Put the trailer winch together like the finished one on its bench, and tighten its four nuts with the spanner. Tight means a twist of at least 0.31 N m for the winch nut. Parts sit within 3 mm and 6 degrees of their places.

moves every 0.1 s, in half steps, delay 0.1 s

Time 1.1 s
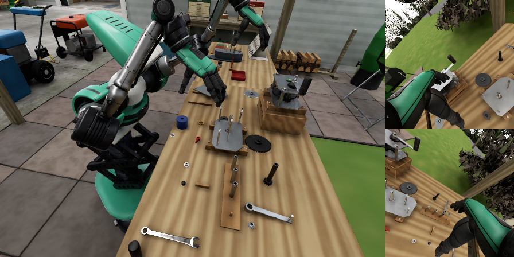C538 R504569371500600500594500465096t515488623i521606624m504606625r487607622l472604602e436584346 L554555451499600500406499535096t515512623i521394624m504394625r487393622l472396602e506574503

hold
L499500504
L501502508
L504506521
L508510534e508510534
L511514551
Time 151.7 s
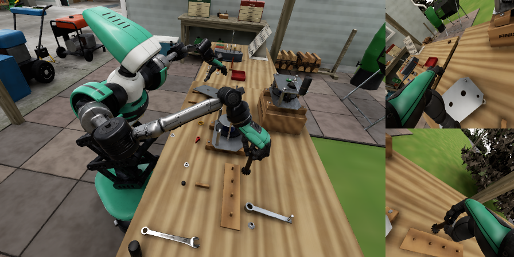C538 R545613357501600500594499465007t515536623i524559625m506558624r490543556l478541551e444595347 L536622516499600499423499436096t515536606i521371607m504370608r487369604l470377586e479601572

R436476503
R443478502
R453482502
R465486502
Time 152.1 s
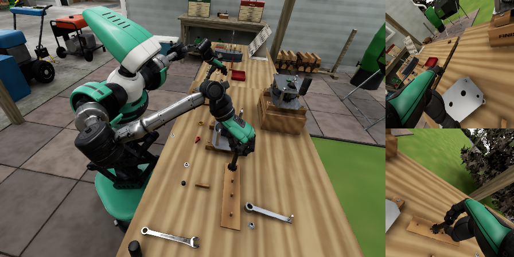C538 R535610358501600500594499465007t515537623i524559625m506558624r490543556l478541551e437594343 L536622516499600499423499436096t515536606i521371607m504370608r487369604l470377586e479601572

R478490500
R486494499i498490497m500496499
R494496501
hold
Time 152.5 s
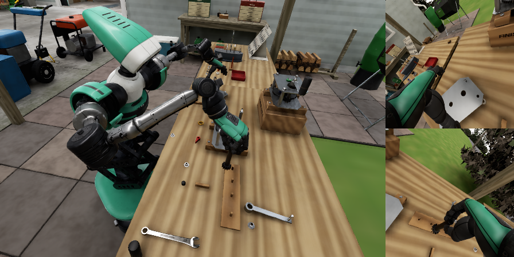C538 R530608358500600500594500465007t515537623i524558626m506559625r490543556l478541551e434594341 L536622516499600499423499436096t515536606i521371607m504370608r487369604l470377586e479601572

hold
hold
R500500500
Re498492502 L500500500
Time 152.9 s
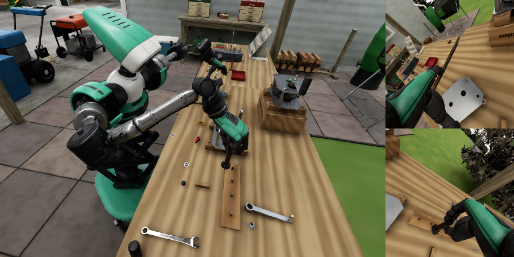C538 R530608358500600500594500465007t514537623i524558626m506559625r490543556l478541551e434594341 L536622516499600499423499436096t515536606i521371607m504370608r487369604l470377586e479601572

L500502500
R498498502t503513496i497490496m500495498e492484501
R498506500e492484501 Le493486503
Re489476502 Le489474504
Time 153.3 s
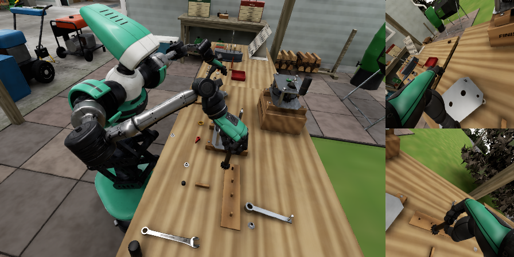C538 R530609358500600500594500465007t514536624i524558626m506559625r490543556l478541551e433593341 L536622517499600499423499436096t515536606i521371607m504370608r487369604l470377586e478599573

R500498500e489472504 Le487464506
Re489474504 Le489466504
Re487468504 Le487460504
Re487468506 Le487458504
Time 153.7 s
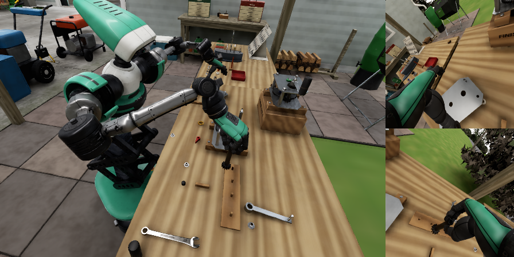C538 R530608358500600500594500465007t515536624i523558625m506558625r490543556l478541551e431587342 L536622516499600499423499436096t515536606i521371607m504370608r487369604l470377586e476593574

Re489466506 L500502500e489454504
Re489462506 Le489448504
Re489462506 Le489446502
Re491466506 Le492452501
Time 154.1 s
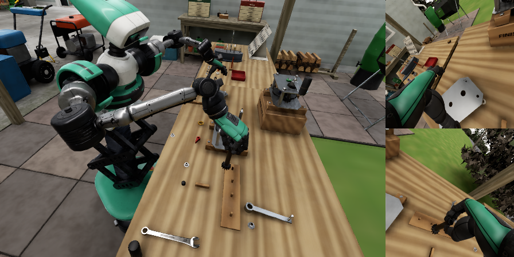C538 R531609358500600500594500465007t515536624i523558625m506558625r490543556l478541551e428580343 L536622516499600499423499436096t515536606i521371607m504370608r487369604l470377586e474584574

Re493470507 Le494456501
R500498500e493466507 Le496452499
Re493464507 L500498500e496448499
Re495468507 L498498502e496452497
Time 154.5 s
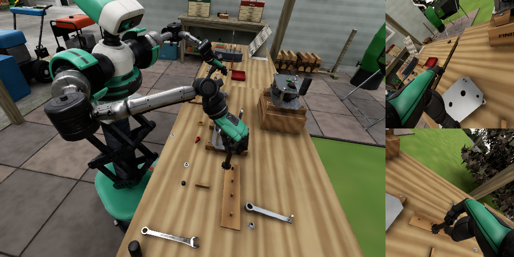C538 R531609358500600500594500465007t515536624i523558625m506558625r490543556l478541551e426573344 L536622516499600499423499436096t515536606i521371607m504370608r487369604l470377586e473573574

R498498500e495470507 Le498454498
Re495466507 L500498500e501448496
Re497470508 L500498500e501452494
Re497478506 Le501462494
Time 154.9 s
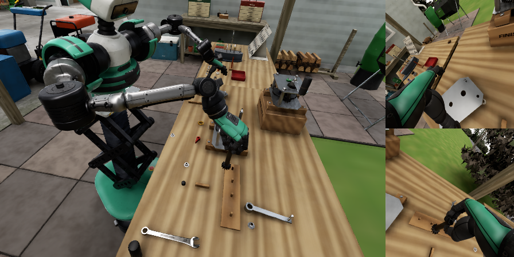C538 R530608358500600500594500465007t515536624i523558625m506558625r490543556l478541551e425565346 L536622516499600499423499436096t515536606i521371607m504370608r487369604l470377586e472560573

R500498500e499482504 Le501474496
R500496502e499486504 L500498500e500480498
L500496500
hold
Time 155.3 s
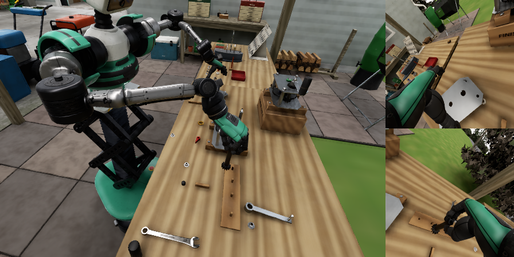C538 R531608358500600500594500465007t515536624i523558625m506558625r490543556l478541551e424562347 L536622516499600499423499436096t515536606i521371607m504370608r487369604l470377586e473556573

hold
hold
hold
hold
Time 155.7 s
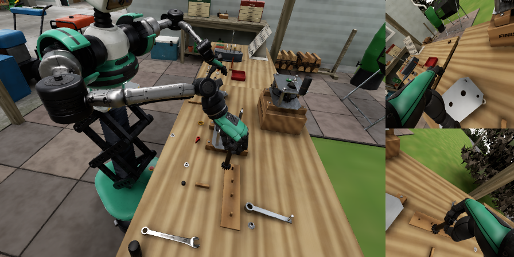C538 R530609358500600500594500465007t515536624i523558625m506558625r490543556l478541551e424562347 L536622516499600499423499436096t515536606i521371607m504370608r487369604l470377586e473556573

hold
L498502502
L499506506500498500500
L498516510500496500500
L495524515500494500500e495518507
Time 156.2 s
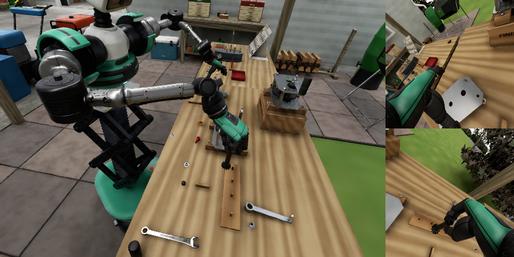C538 R530608358500600500594500465007t515536624i523558625m506558625r490543556l478541551e424562347 L536623517499600499424499435096t515536606i521371607m504370608r487369604l470377586e473557573

L494534519500494500500
L494540523500492500500
L493546525498492500500e490526510
Re500492502 L493548525496492501500r500501502l500499499
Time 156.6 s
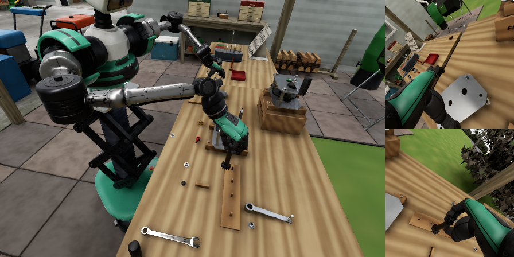C538 R530608358500600500594500465007t515536624i523558625m506558625r490543556l478541551e424563346 L535630521499600499427499431096t515536606i521371607m504370608r487369604l470377586e471561575

L495550526494492501500t500497502i500501501m500501500e484526511
Re500490502 L498542524490494500500t500498502i500502502m500502502r500502502
L496548522489496504500i500501500m500501500e479532512
Re500488502 L501526514489496502500t500496503i500502501m500501501
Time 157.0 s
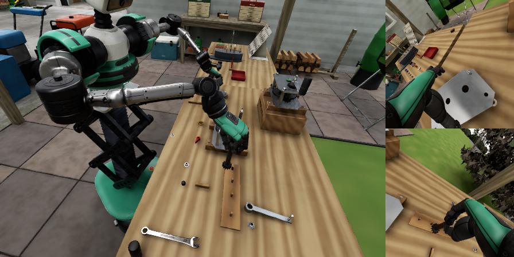C538 R530609358499600500594501465007t515536624i523558625m506558625r490543556l478541551e424563346 L534640526498600495430495428096t515535607i521372608m504371609r487370606l470377585e469564576

L496528511493496503500t500501499i500500501e488520508
Re500492502 L501506504t500498502i500502502m500501501
L497508504498500500500t500494504i500504503m500502501e493512503
Ri498489496m501496499e500490502 Lt500501500i500501501m500500501
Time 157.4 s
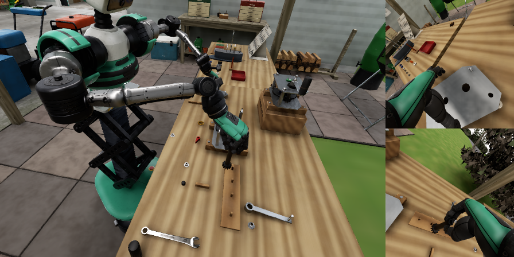C538 R530609358499600500594501465007t515536624i523558625m506558625r490543556l478541551e424562347 L534645528497599489432490427096t515533609i521374610m504372610r487371606l470376585e467565578

Lt500502498i500498499e495514503
Re500492502
Li500499499e498510502
Re500492502
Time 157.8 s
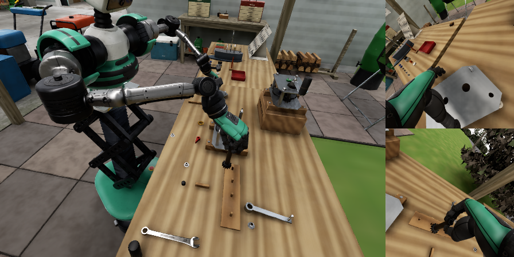C538 R530609358499600500594501465007t515536624i523558625m507558625r490543556l478541551e424562347 L534645528497599489432490427096t515533608i521373609m504372611r487371606l470376585e466565578

Le498514502
Re500490502
Ll500500501e498512502
Re500488502
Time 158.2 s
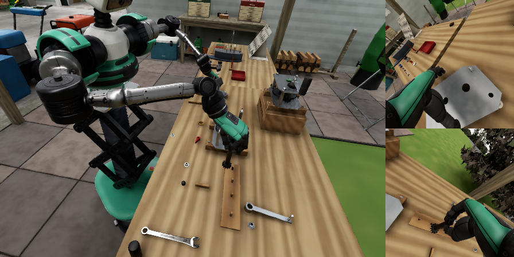C538 R530609358499600500594501465007t515536624i523558625m507558625r490543556l478541551e424563347 L534646528497599489432490427096t515533608i521373609m504372611r487371606l470376585e466566578

Le498512502
Re500490500
hold
hold
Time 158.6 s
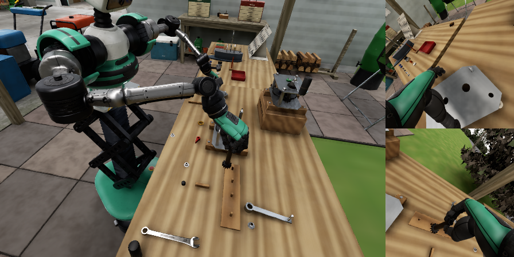C538 R530609358500600500594500465007t515536624i523558625m507558625r490543556l478541551e424562347 L534645528497599489432490427096t515533608i521373609m504372611r487371606l470377586e466566578

L498500500t500500501i500502502m500503502r500503502l500500501
L498504498t500501500i500501501m500501501l501502502
L498508498t500497502i500503502m500502501r500502502
Rt504513496m499496498 L498512498t500499501i500501500
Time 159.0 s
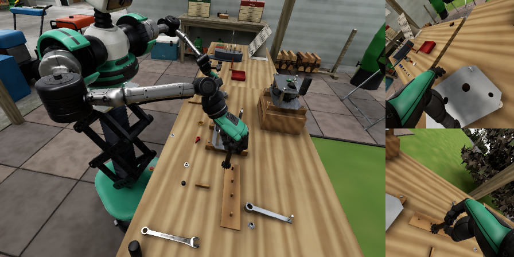C538 R530608358500600500594500465007t515536624i523558625m507558625r490543556l478541551e424562347 L534645527497599489432490427096t515534609i521374611m504374612r487374608l471379589e467566577

L498512498t500496503i500503502m500502501
L500510500t500500501i500499500m500500501
L500506500t500499501i500500501m500501500
L500504500t500501500i500499500m500499500e500508500
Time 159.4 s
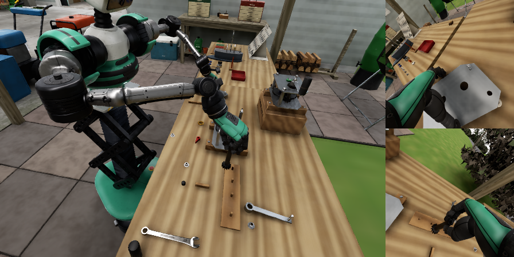C538 R530608358500600500594500465007t515536624i523558625m506558625r490543556l478541551e424562347 L534648527497599489432490427096t515530611i521376612m504375613r487374609l471381591e468566577

L498504500
L498506500
L500504498m500501500
L500504500m500501500
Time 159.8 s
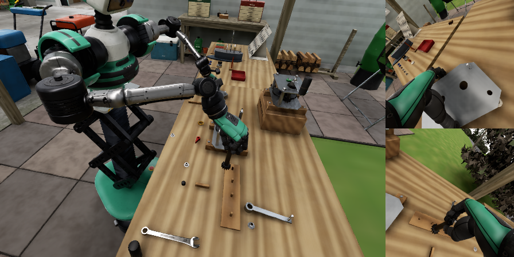C538 R530608358500600500594500465007t515536624i523558625m506558625r490543556l478541551e424563346 L534649527497599489432490427096t515531612i521375612m504374613r487374609l471381591e468567577

L500504502
L498504500
L500500500
hold
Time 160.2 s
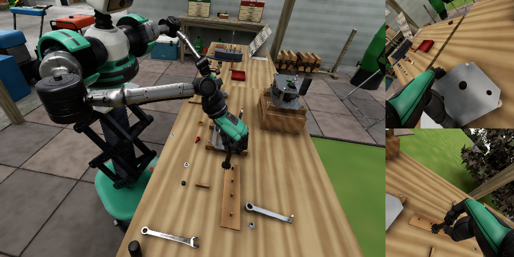C538 R530608358500600500594500465007t515536624i523558625m506558625r490543556l478541551e424562346 L534649527498599489432490427096t515531612i521375612m504374612r487374609l471381591e468567577

hold
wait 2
Rt502513495
Li500502501r500501501l500499499
L498500502t500498501i500503501r500502502
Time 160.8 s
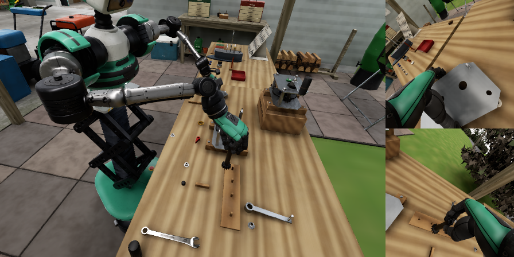C538 R530608358500600500594500465007t515536624i523558625m506558625r490543556l478541551e424562346 L534649527497599489432490427096t515531612i521375612m504375612r487374609l471381591e468567577

Lt500493504i500505503m500502501r500504503l500500501
Lt500486507i500508504m500504501
Lt500479509i500511505m500507502r500504503l500503503
Lt500487507i500507503m500504502r500503502
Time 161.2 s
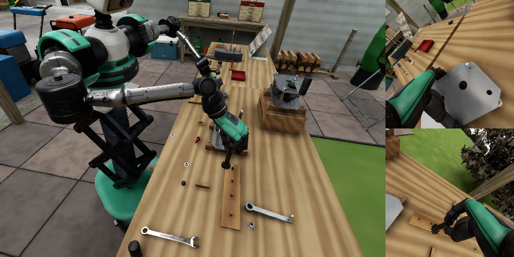C538 R530608358500600500594500465007t515536624i523558625m506558625r490543556l478541551e424562346 L534649527497599489432490427096t515527614i521380614m504376613r487377612l472382591e468567577

Lt500491505
Lr500503501
L502502502t500489504i500509504m500502501l500501501
Lt501488505m500502502
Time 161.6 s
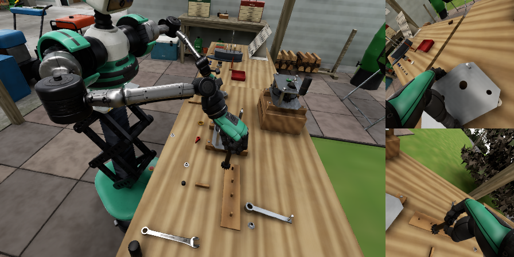C538 R530608358500600500594500465007t515536624i523558625m506558625r490543556l478541551e424562346 L534649527497599489432490427096t515525616i521380615m504379614r488379613l471384594e468567577

Lt501486506i499510505m500503502l500502501
Lt501485506
L500502500t500483506i499511505m500504502l500501501
Lt500482506i500513505m500505502
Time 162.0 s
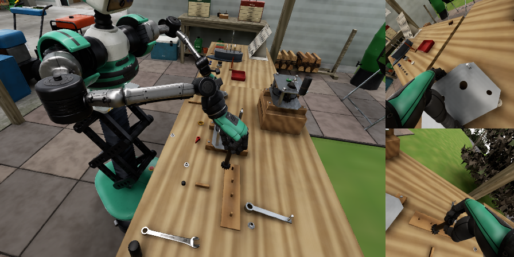C538 R530608358500600500594500465007t515536624i523558625m506558625r490543556l478541551e424562346 L534649527498599489432490427096t515524616i521381615m504379615r487380613l472387595e468567577

Lt500481507i500514506r500502501
L500500502
Lt501480507i500515506m500506502r500503501
L500502500t501478507i499516506m500506502l500501501
